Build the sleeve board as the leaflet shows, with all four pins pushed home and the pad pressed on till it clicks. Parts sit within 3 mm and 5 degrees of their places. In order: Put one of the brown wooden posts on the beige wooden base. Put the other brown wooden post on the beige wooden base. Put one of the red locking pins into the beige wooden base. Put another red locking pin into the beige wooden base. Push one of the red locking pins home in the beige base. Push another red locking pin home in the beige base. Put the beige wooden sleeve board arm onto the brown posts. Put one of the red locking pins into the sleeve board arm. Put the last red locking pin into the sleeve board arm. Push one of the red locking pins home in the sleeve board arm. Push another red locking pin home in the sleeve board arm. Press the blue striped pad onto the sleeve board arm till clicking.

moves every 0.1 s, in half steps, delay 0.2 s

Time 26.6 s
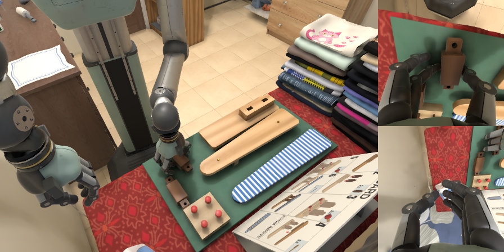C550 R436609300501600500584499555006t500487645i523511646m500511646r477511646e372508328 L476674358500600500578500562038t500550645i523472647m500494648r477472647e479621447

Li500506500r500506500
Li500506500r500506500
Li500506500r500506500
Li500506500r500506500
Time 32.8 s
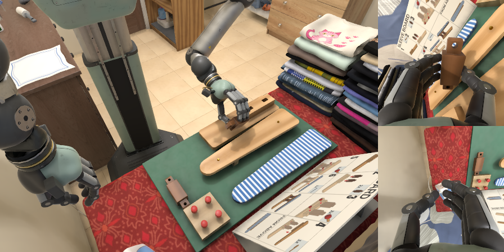C550 R436609300500600500584499555006t500487645i523511646m500511646r477511646e373508328 L535646384553528420443582491034t500546645i523494646m500495647r477495646e542587483

L522500529468494514500
L519500528467496515500e477512527
L519498528467496515500e471516529
L518500531468496514500e470516527
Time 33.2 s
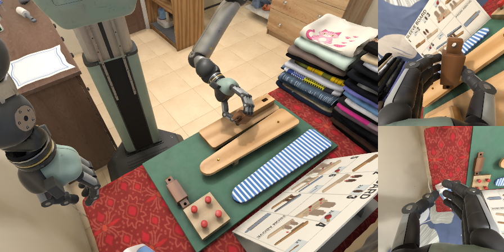C550 R436609300500600500584499555006t500487645i523511646m500511646r477511646e373508328 L539645388554515417437572472034t500546645i523494647m500495647r477495647e537589490

L518500531468498514500e471516524
L518500531473498518500e476508525
L517500532479498523500e483498528
L517498532482498524500e488490529
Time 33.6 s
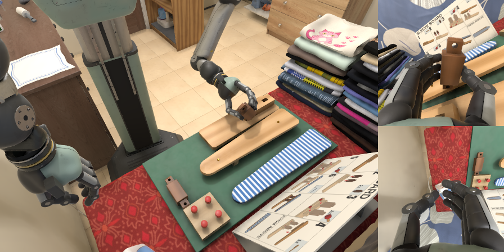C550 R436609300500600500584499555006t500487645i523511646m500511646r477511646e373508328 L544646395555502416430556455034t500546645i523494647m500495647r477495647e531591496

L517498532482500524500e491488530
L515498533483500525500e489488531
L513498534483500525500e489486531
L513498534483500525500e487488530
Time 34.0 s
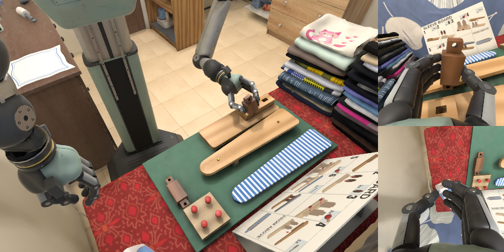C550 R436609300500600500584499555006t500487645i523511646m500511646r477511646e373508328 L548646401555500417422535448034t500546645i523494647m500495647r477495647e529589503

L513498534484500523500e485488529
L509498532486500522500e484490527
L508498531487498520500e482490527
L507498524489498517500
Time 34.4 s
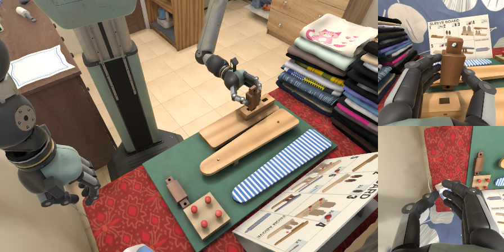C550 R436608300500600500584499555006t500487645i523511646m500511646r477511646e373508328 L551646409555500416417514446034t500546645i523494647m500495647r477495647e526586509

L504496517491500511500m500518490r500509495e488496515
hold
L498498504
L498498501500500500500
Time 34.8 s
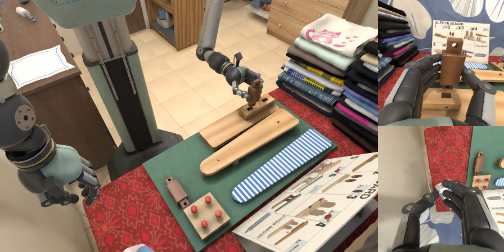C550 R436609300500600500584499555006t500487645i523511646m500511646r477511646e373508328 L553646413555500417417500445034t500546645i523494647m500495647r477495646e523585513

hold
hold
L495504503
L493508504e484508505
L493512504502500499500
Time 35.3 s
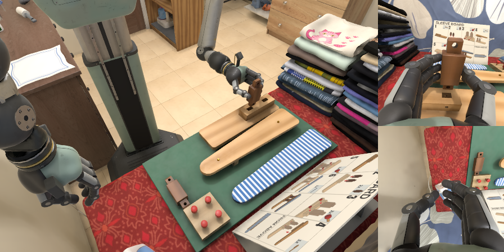C550 R436609300500600500584499555006t500487645i523511646m500511646r477511646e373508328 L553646413555500417417500445034t500546645i523494647m500495647r477495646e523585513

L494512506e481508508
L495512503502500499500
L496510505
L497504502
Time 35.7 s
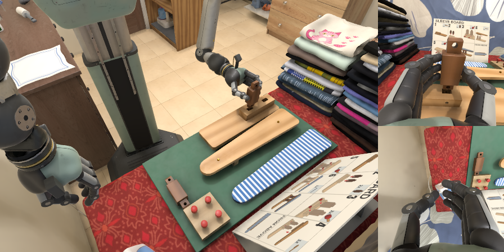C550 R436609300500600500584499555006t500487645i523511646m500511646r477511646e373508328 L552649414555501417417501445034t500546645i523494647m500495647r477495646e519587514

L497500502
hold
hold
hold
hold
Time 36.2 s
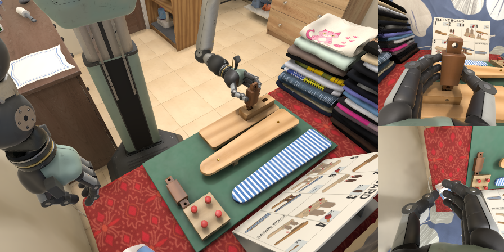C550 R436609300500600500584499555006t500487645i523511646m500511646r477511646e373508328 L551650414555501417417501445034t500546645i523494647m500495647r477495646e519587514

L496498501
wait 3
L498500501
L498504501
L498506501
L498506501
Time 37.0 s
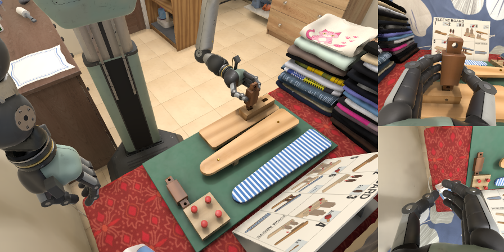C550 R436609300500600500584499555006t500487645i523511646m500511646r477511646e373508328 L551650414555501417417501445034t500546645i523494647m500495647r477495646e518588514

L498506501
L497510502
L497512502
L498498501500500500500
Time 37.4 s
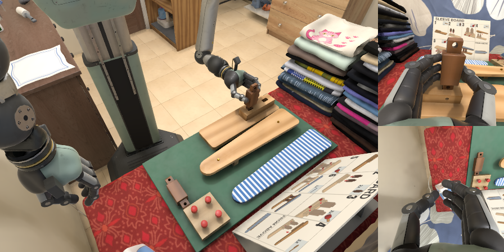C550 R436608300501600500584499555006t500487645i523511646m500511646r477511646e373508328 L551651414555500417417501445034t500546645i523494647m500495647r477495646e517589513

hold
hold
L498500501502500499500
hold
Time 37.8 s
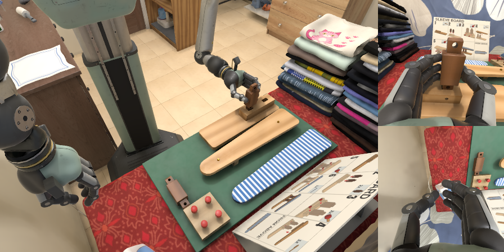C550 R436609300500600500584499555006t500487645i523511646m500511646r477511646e373508328 L551651414555500417417501445034t500546645i523494647m500495647r477495646e517589513

hold
hold
L499498503
L501496504i500509496m500519490r500508497
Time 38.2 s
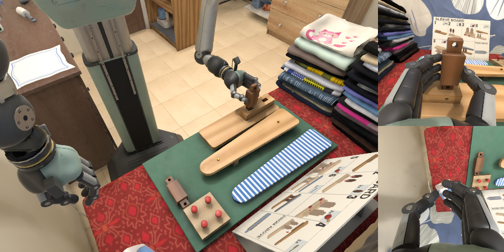C550 R436609300500600500584499555006t500487645i523511646m500511646r477511646e373508328 L551651414555500417417501445034t500546645i523494647m500495647r477495646e517589513

L501496504
L499496503500500500500
L498498501
L498502501
